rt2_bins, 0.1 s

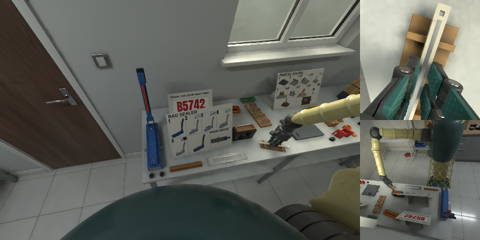R 536 -699 40, -1 -1 -100, 95 -32 0, 13. Base. Head -8 49. Camera 128 -12 850, 65 -9 -76, -13 -99 0

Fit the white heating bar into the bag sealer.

0 128 128 128 128 128 128 238 128 128 128 128 128
